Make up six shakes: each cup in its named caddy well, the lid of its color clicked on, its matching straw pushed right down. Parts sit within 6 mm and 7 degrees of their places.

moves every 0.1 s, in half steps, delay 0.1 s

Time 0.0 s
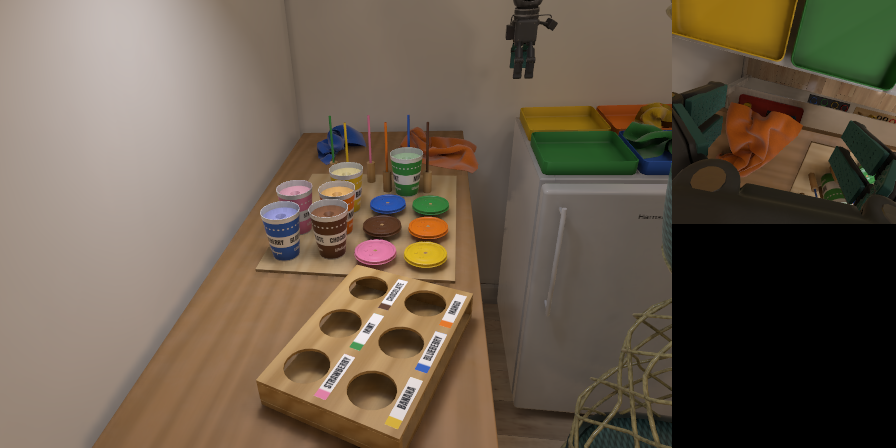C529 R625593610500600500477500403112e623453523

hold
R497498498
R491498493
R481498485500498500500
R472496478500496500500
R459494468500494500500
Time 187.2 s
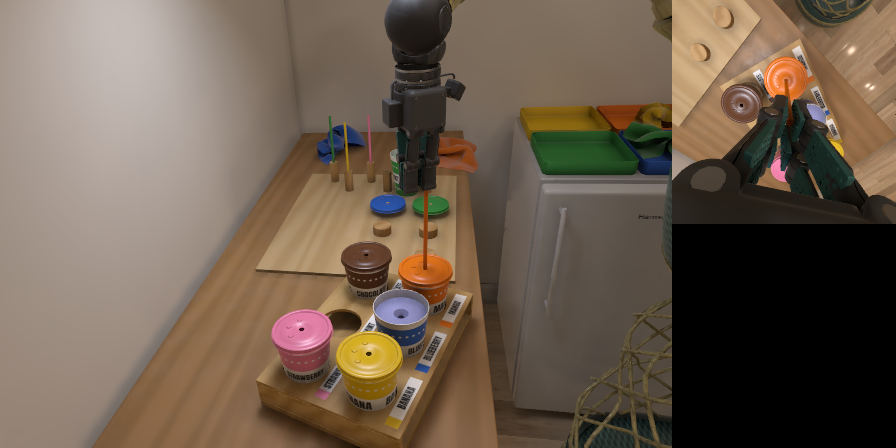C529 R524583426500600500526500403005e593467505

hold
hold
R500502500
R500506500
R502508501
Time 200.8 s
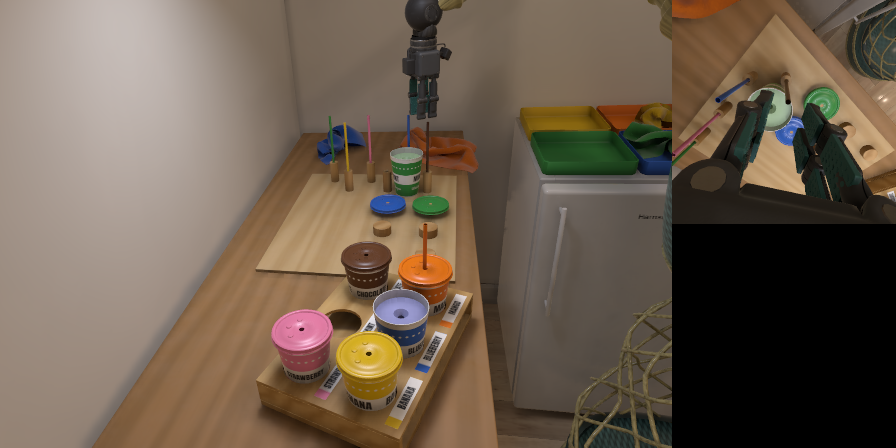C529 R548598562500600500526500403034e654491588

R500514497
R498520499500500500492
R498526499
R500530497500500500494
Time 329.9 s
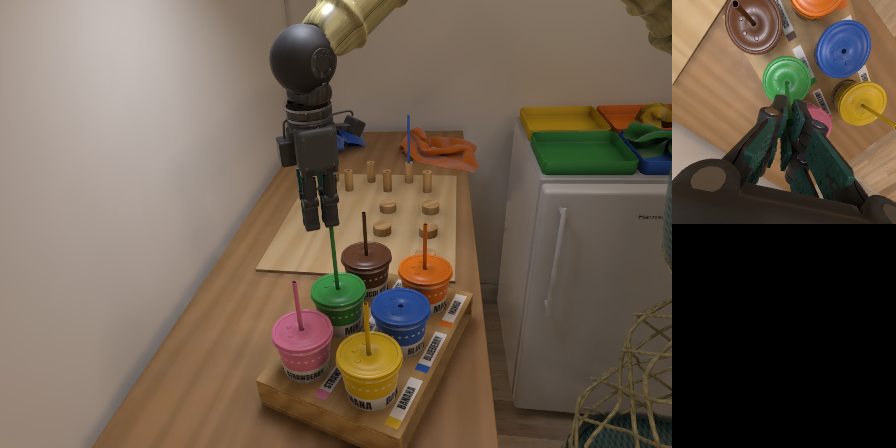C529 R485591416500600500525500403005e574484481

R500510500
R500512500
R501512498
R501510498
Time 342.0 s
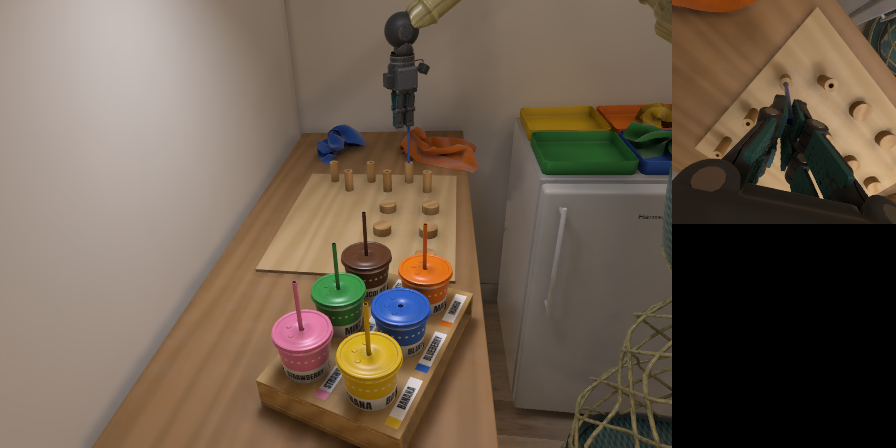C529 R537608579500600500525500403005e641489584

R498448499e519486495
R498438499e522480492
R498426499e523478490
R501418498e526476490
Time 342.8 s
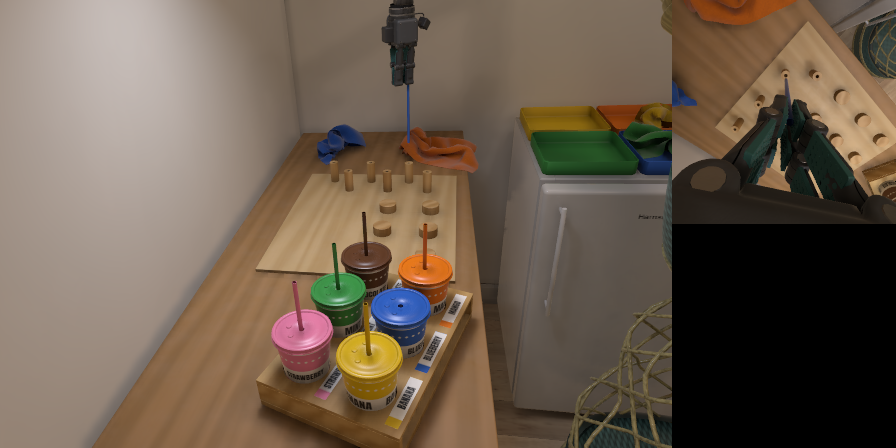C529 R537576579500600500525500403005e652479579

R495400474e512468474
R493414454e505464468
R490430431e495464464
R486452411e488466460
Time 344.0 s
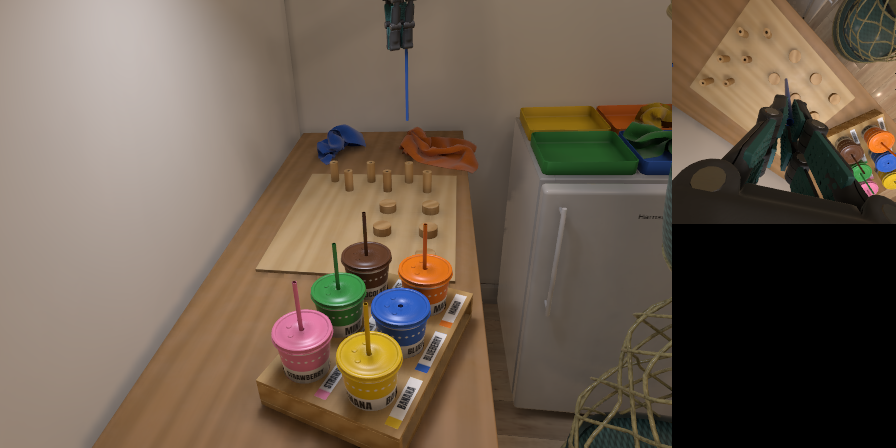C529 R529550528500600501525501403005e641460552

R483500398e464482449
R483498395e463484446
R484498394e463484446
R484500394e463486443
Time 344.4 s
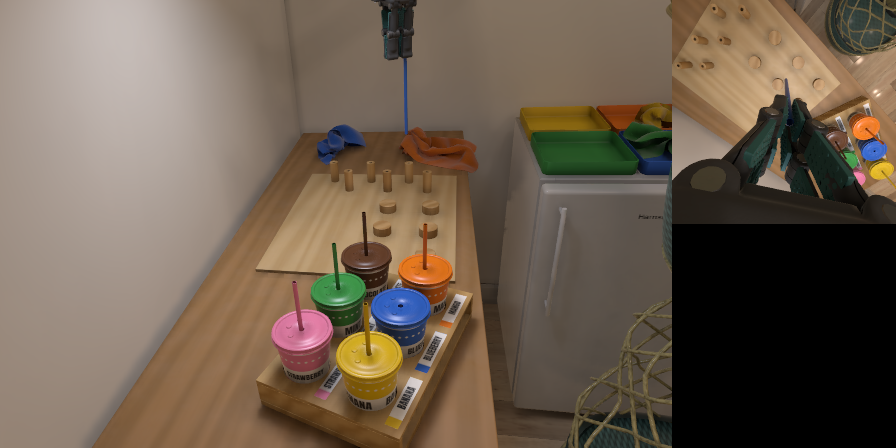C529 R526550505500600501525501403005e633455540

R484502397e463488443
R484502397e463490441
R484500397e464490439
R485500395e464494439
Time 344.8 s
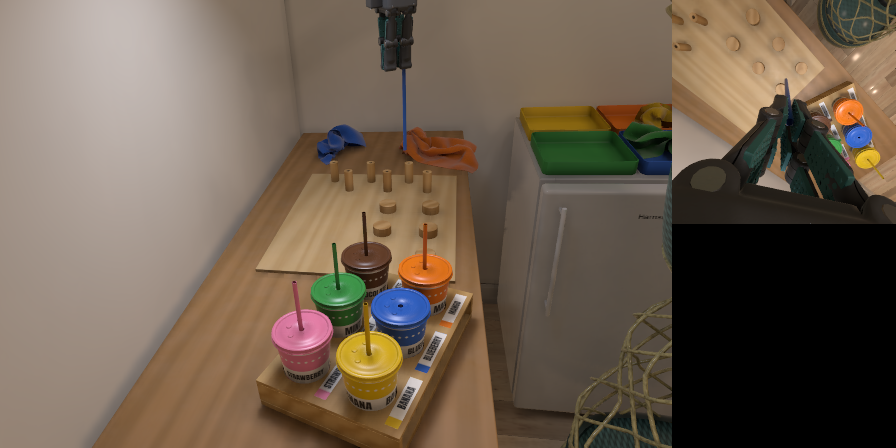C529 R522550482500600500525500403005e625453526

R485500395e465496437
R483500398e465498437
R483500398e465498435
R484502399e465500435
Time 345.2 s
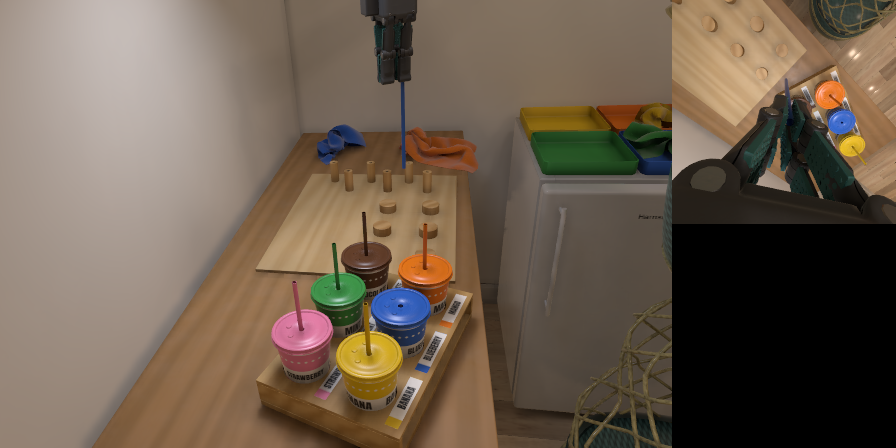C529 R519550459500600500525500403005e617452512

R486502398e466504433
R484500397e469508433
R484500397e468510430
R484500397e470510431
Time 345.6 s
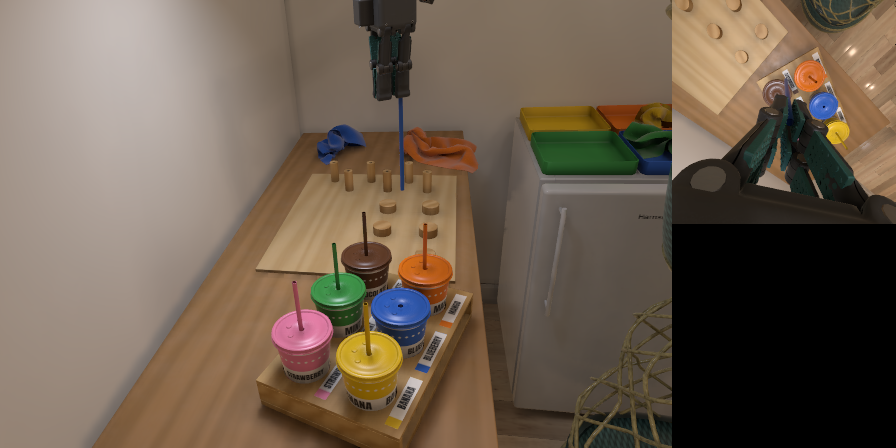C529 R515551437500600500525500403005e609453496

R486500398e471512430
R486500398e473514431
R486506401e473518431
R488528415e469522438
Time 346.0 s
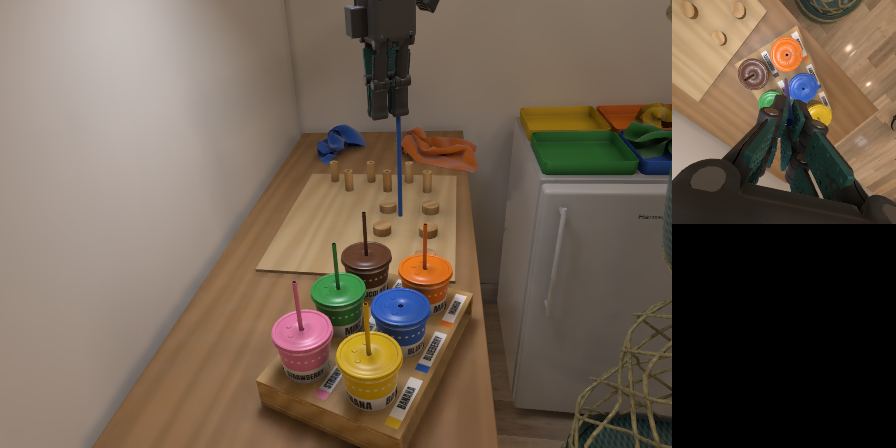C529 R512551414500600500525500403005e603457480

R490550434
R494564462
R498568486
R500562500
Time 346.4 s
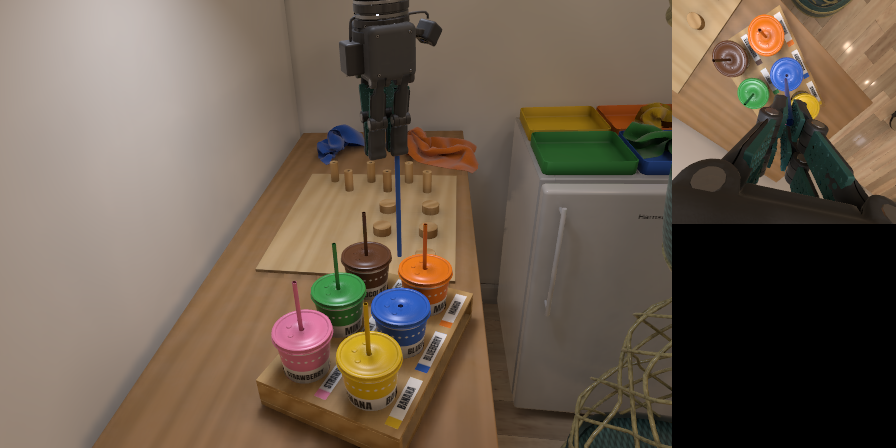C529 R510562402500600500525500403005e597462472

R500554503
R502544501
R501534498
R501524498
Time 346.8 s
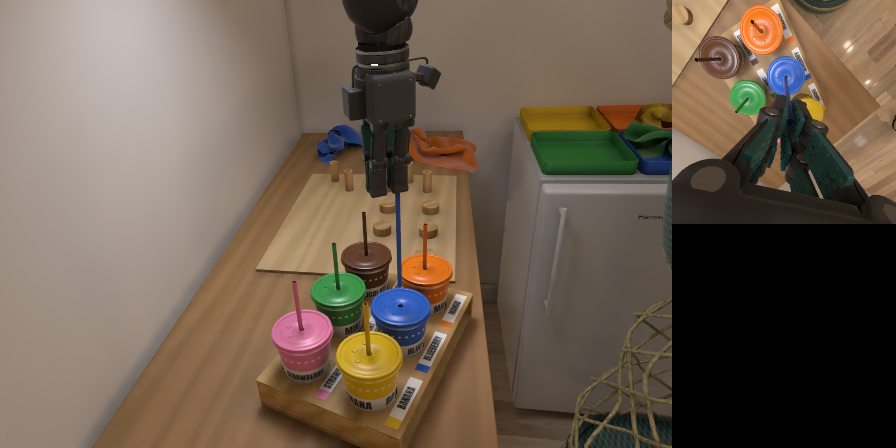C529 R510573402500600500525500403005e594464470

R502516501
hold
hold
hold
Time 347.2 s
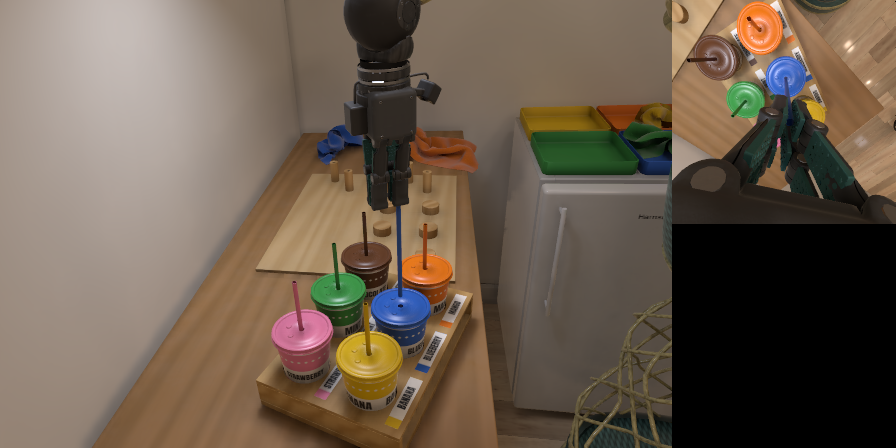C529 R510576402500600500525500403005e593464470

R500500500
R498504499
R498508499
R500508500
R502508501e494504505
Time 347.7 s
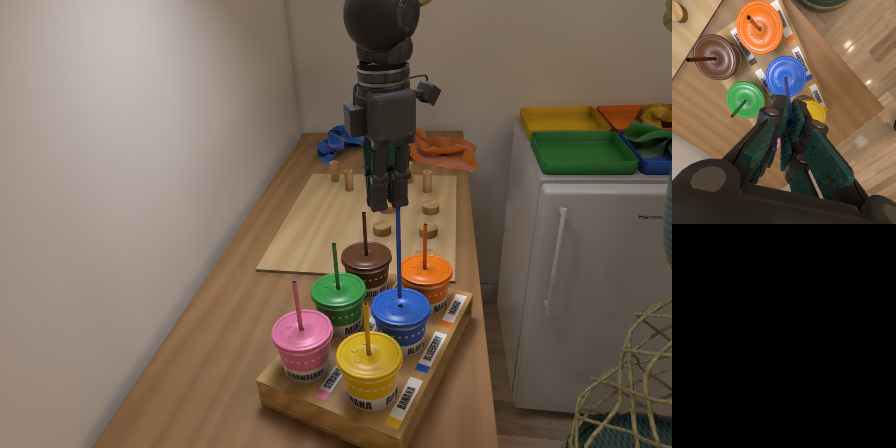C529 R510577402500600500525500403005e593465470

R502508501
R500510500
R501508498
R501506498
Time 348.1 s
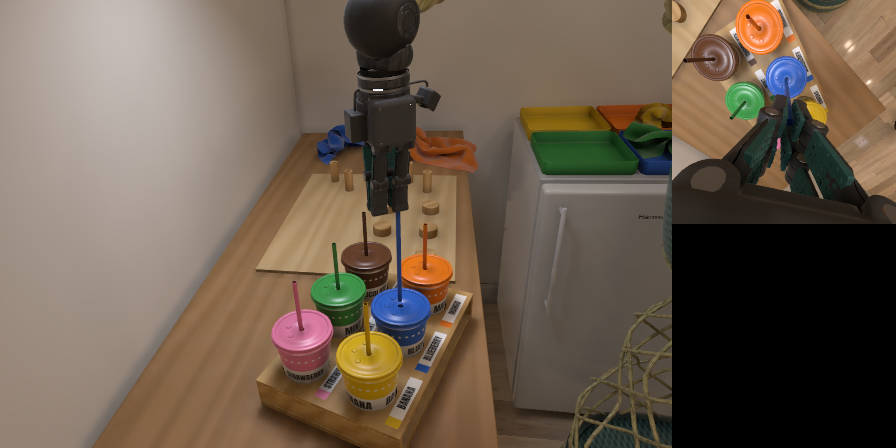C529 R510579402500600500525500403005e592466470

R500506500
R500506500
R500506500
R500506500
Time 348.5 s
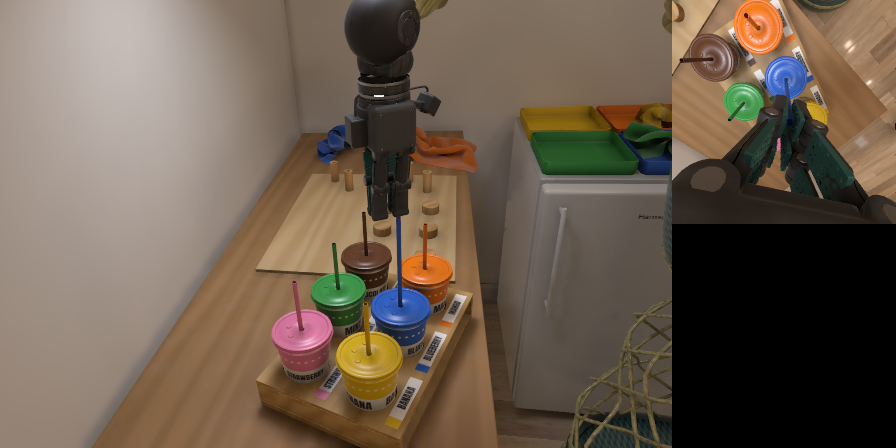C529 R510580402500600500525500403005e591466470

R500508500
R500508500
R500508500
R502508501
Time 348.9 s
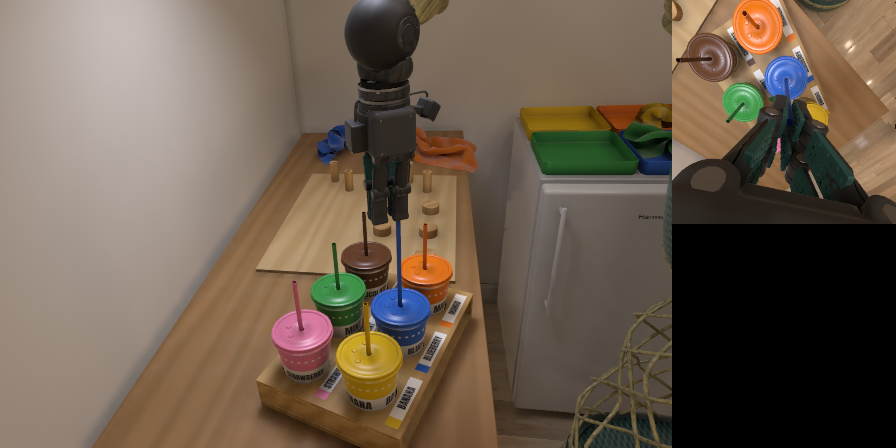C529 R510582402500600500525500403005e591467469

R502510501
R501512498
R501512498
R500512500
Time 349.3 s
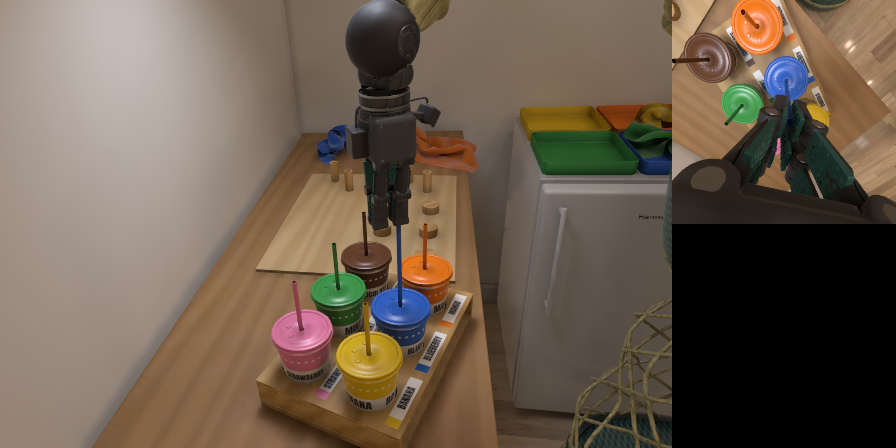C529 R510585402500600500525500403005e590467469

R500510500
R500510500
R501510498
R501512498
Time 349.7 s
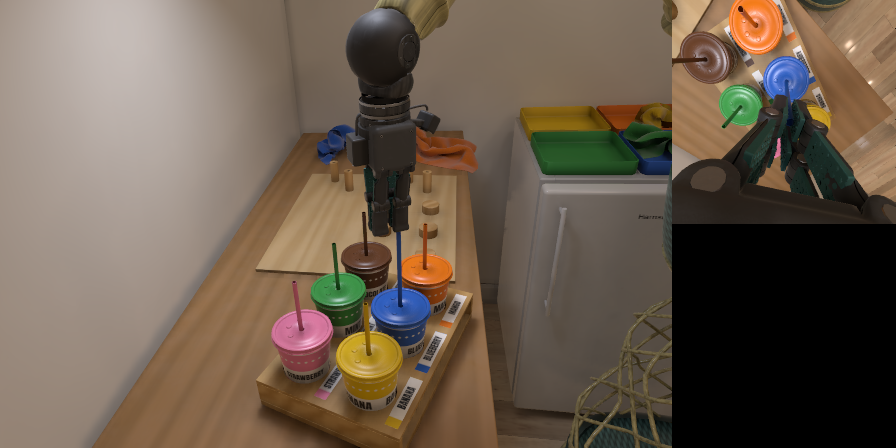C529 R510587402500600500525500403005e589468468

R500512500
R500510500
R500510500
R500510500
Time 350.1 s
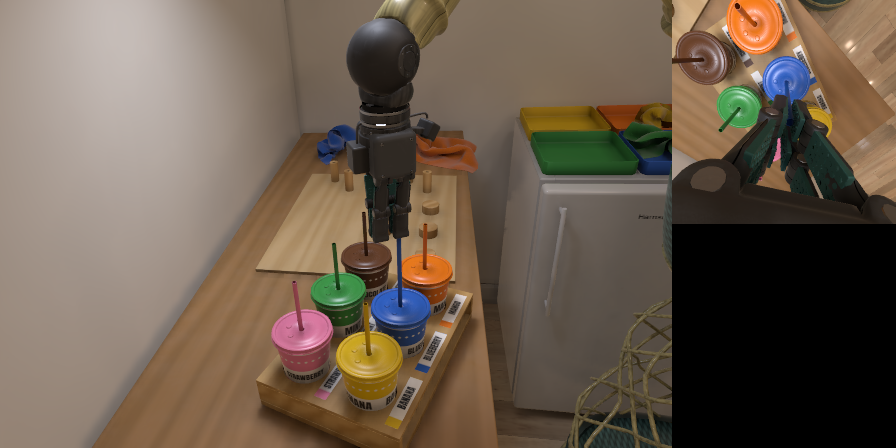C529 R510589402500600500525500403005e588469468

R500512500
R500512500
R501510498
R501510498
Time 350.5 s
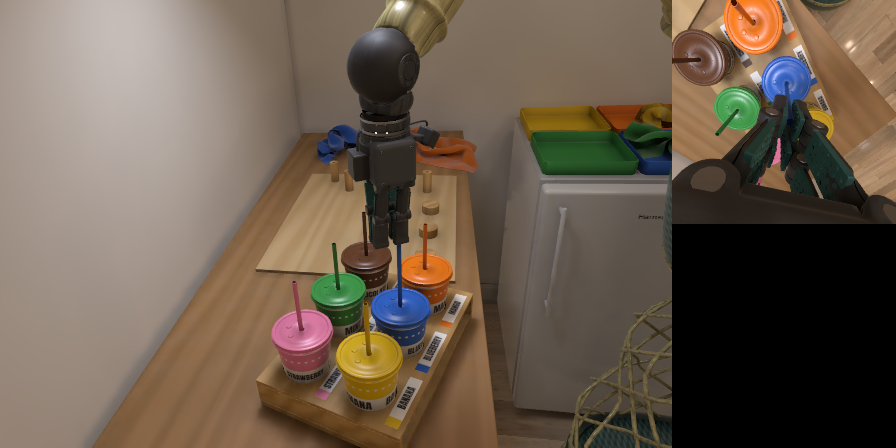C529 R510592402500600500525500403005e588470467

R502510501
R500510503
R500510500
R500512500
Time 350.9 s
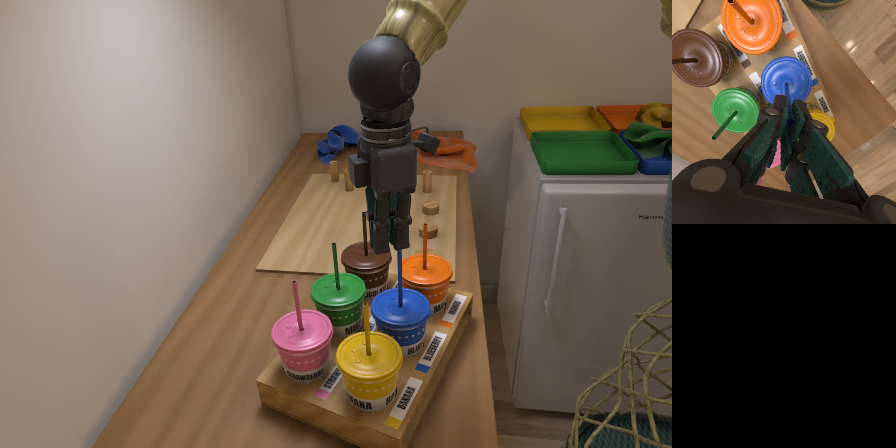C529 R510594402500600500525500403005e587471467

R500512500
R500512500
R500512500
R501510498
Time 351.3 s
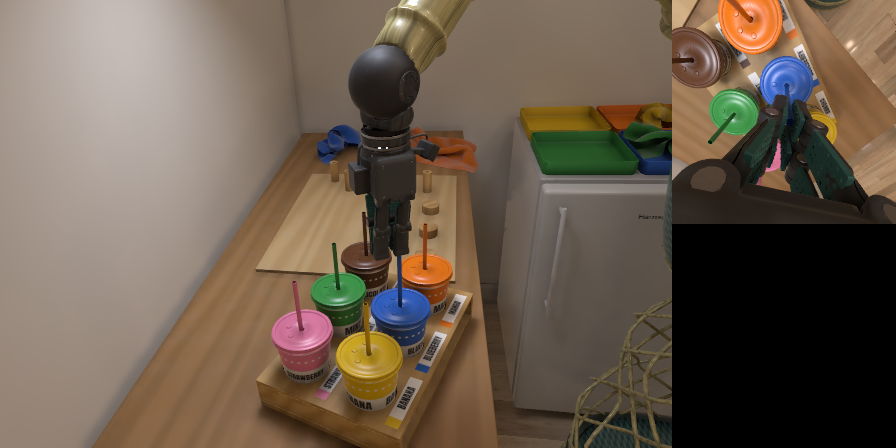C529 R510597402500600500525500403005e586472466

R501510498
R500512500
R502512501
R502510501
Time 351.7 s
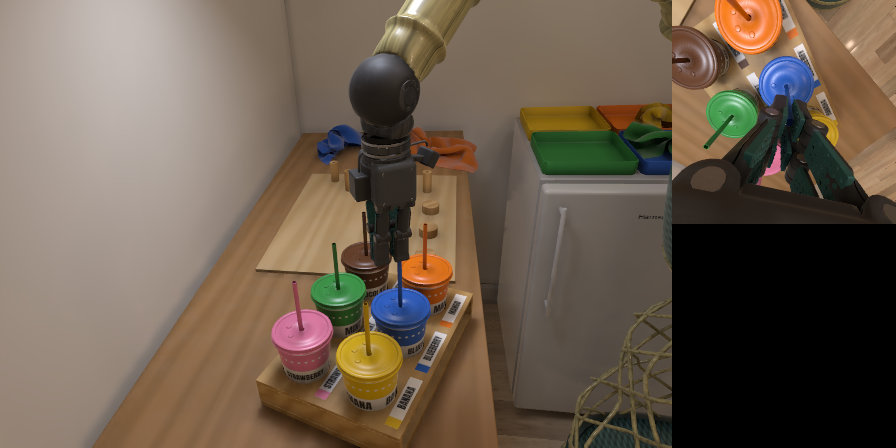C529 R510600402500600500525500403005e585473466

R500510500e493508502
R500510497
R498510499
R500510500
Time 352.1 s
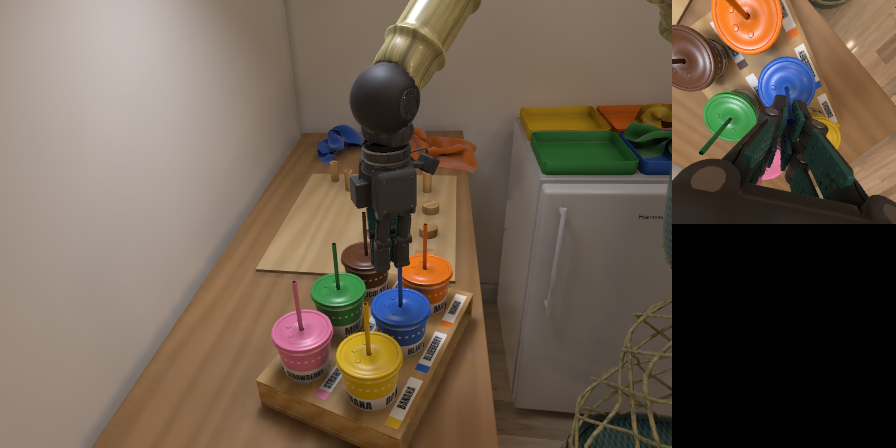C529 R510602402500600500525500403005e584474466

R503512500
R502512501
R500512500
R498512499
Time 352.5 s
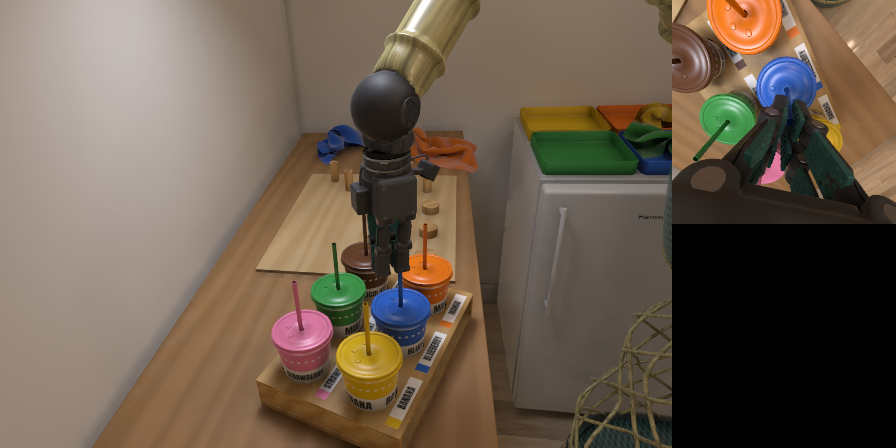C529 R510604402500600500525500403005e583475465

R500512500
R500510500
R500510500
R500510500
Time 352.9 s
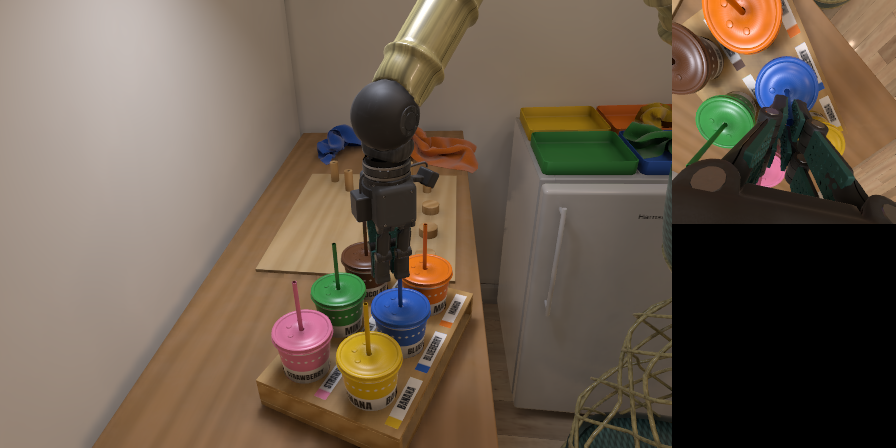C529 R510607402500600500525500403005e582476464

R500510500
R500510500
R502510501
R500500500
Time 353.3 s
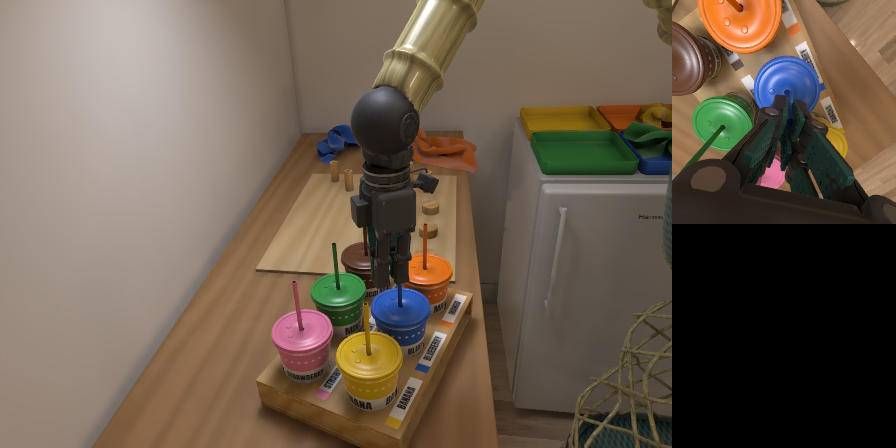C529 R510609402500600500525500403005e582477464

R500500500
hold
hold
hold
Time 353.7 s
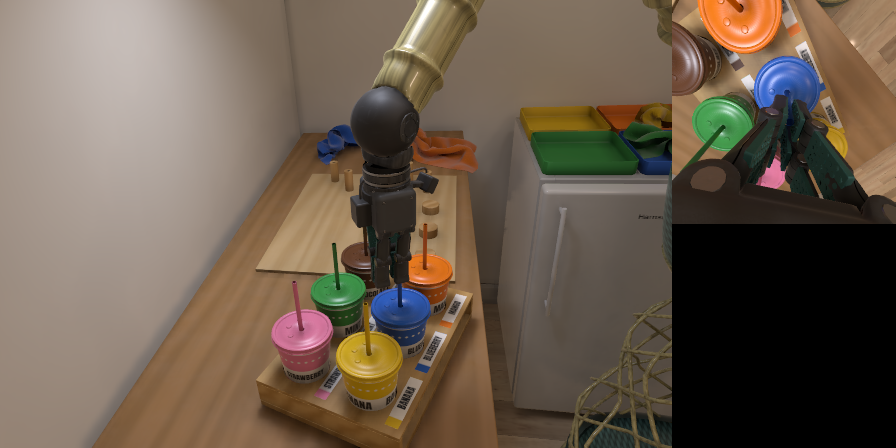C529 R510609402500600500525500403005e582477464

hold
R500500500500500500528
hold
hold
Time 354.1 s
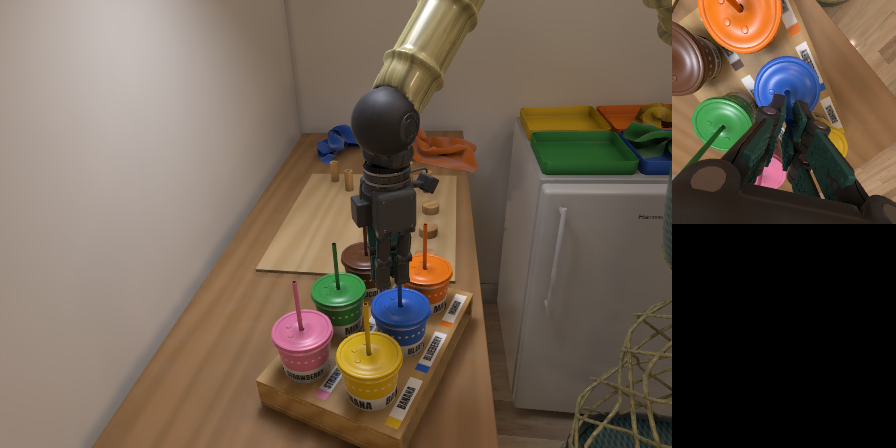C529 R510609402500600500525500403029e582477464

hold
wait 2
R500494500
R500486500
R501474498
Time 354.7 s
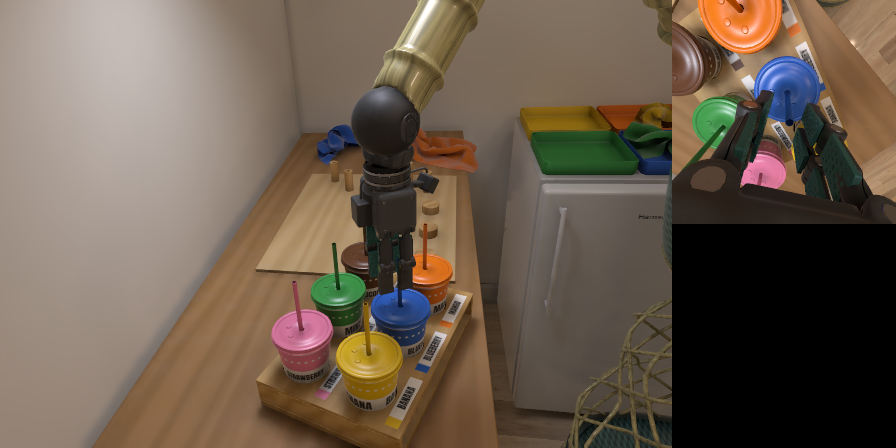C529 R510608402500600500525500403034e582476464

R503464500
R500454500
R500444500500500500504
R502430504
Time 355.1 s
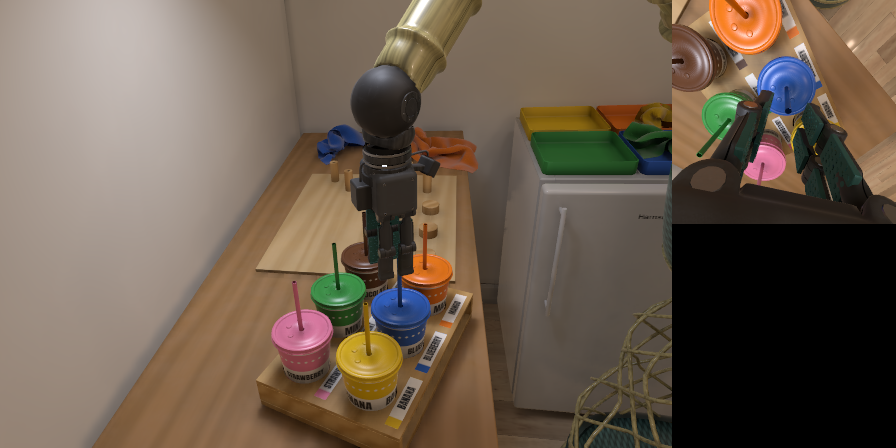C529 R510599402500600500525500403035e586472466

R507424513501500498506
R515432537e531464545
R523448561500500500509
R527464579
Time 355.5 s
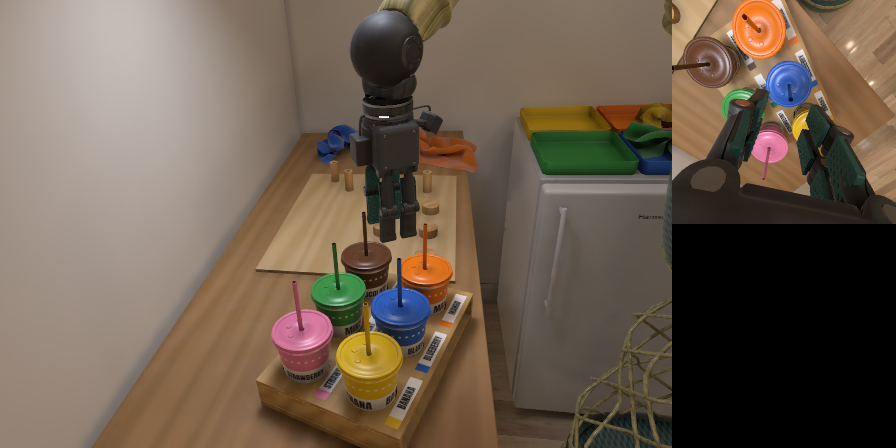C529 R512584407500600500525500403047e594464474

R532478586500500500511
R532488586
R534492587501500498511
R534492587e533482569
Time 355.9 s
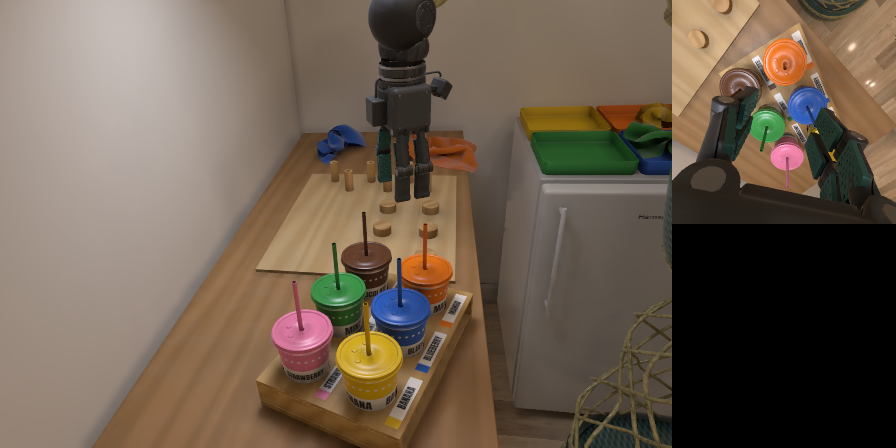C529 R519580426499600500525500403066e602457488

R534494587501500498510e534484570
R534494587
R535494585501500498511
R533494584
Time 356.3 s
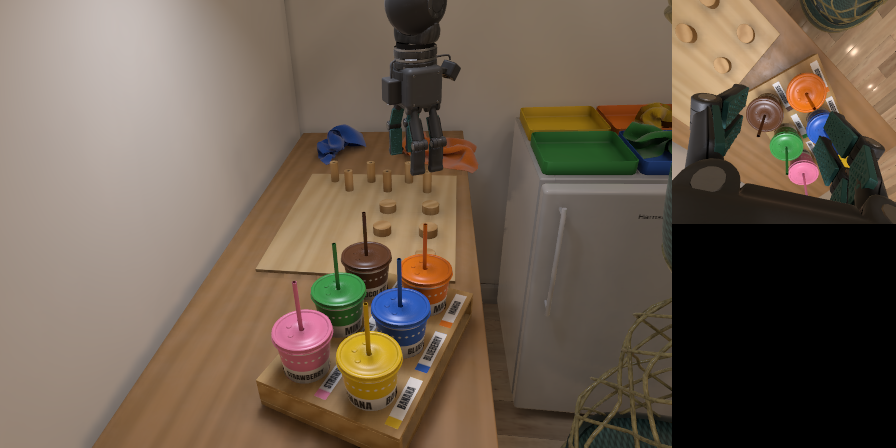C529 R527579445499600500525500403085e611453503

R532494586501500498510
R532494583
R530496579500500500508e540494559
R527496569e535498553
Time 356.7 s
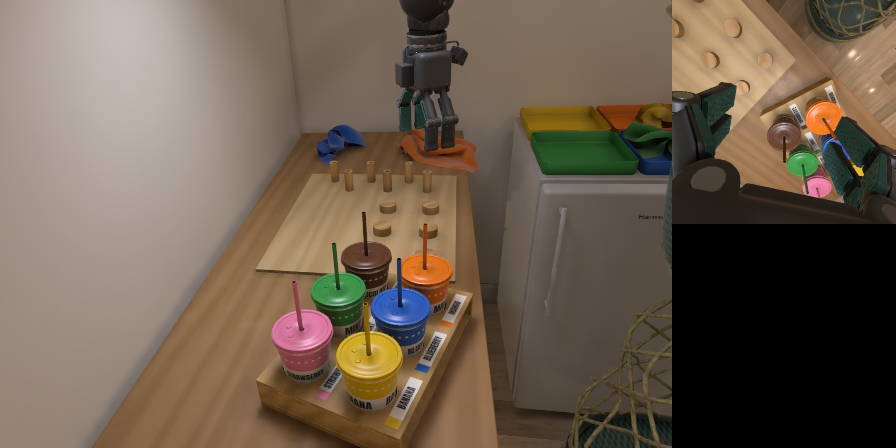C529 R534578464500600500525500403103e620451516

R522496560501500498504e531498542
R517498546e525498530
R514498534e521498522
R510498523e515498514
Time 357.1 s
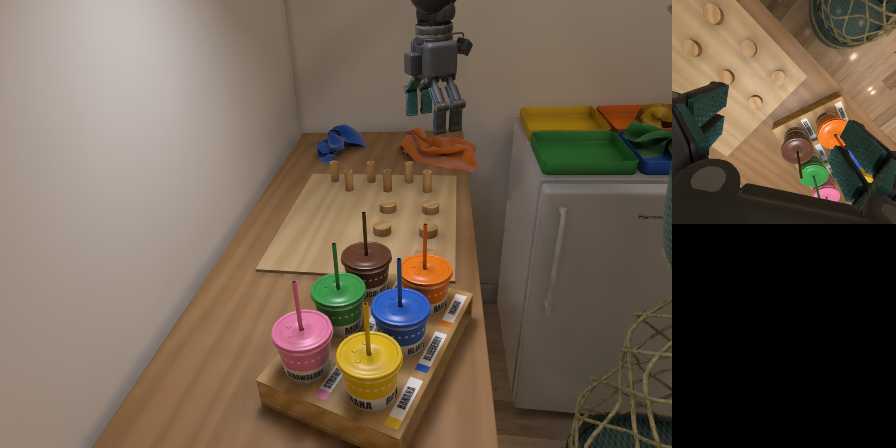C529 R539577476500600499525499403110e626451524

R506496515e509498507
R502498507e505500504
hold
hold
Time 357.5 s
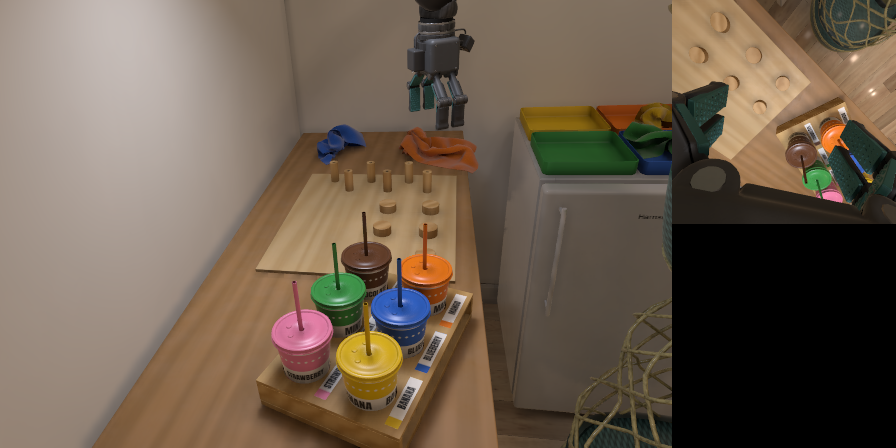C529 R540577479500600500525500403110e628451525

hold
hold
hold
hold
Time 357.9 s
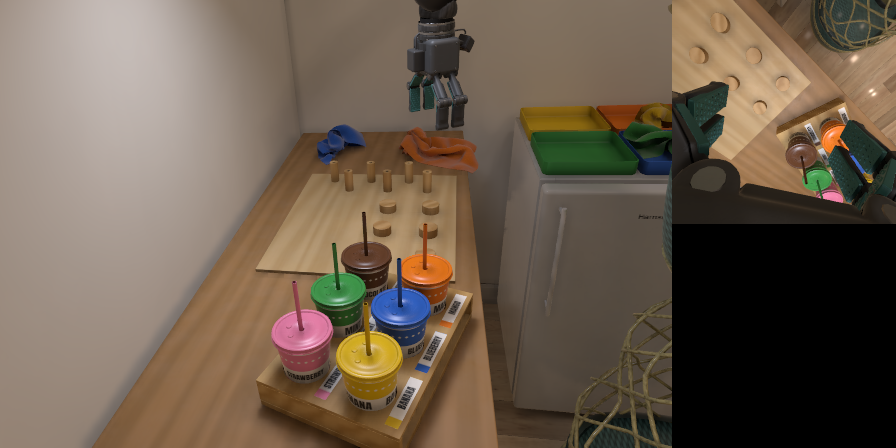C529 R540577479500600500525500403110e628451525

hold
hold
hold
hold
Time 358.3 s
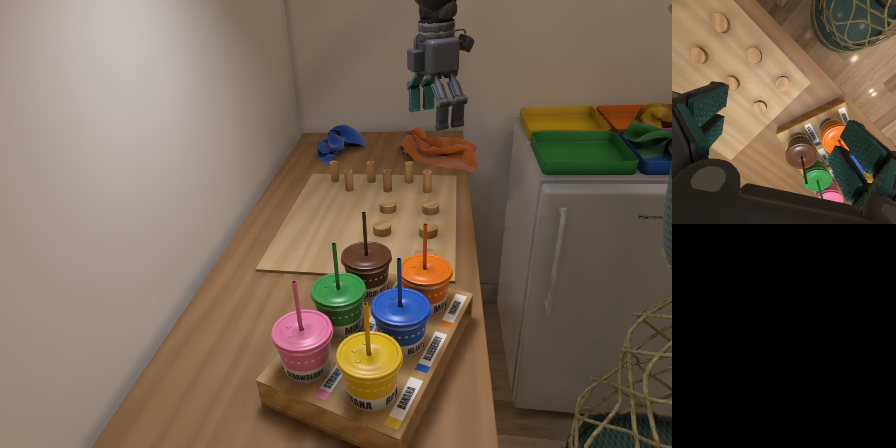C529 R540577479500600500525500403110e627451525

done
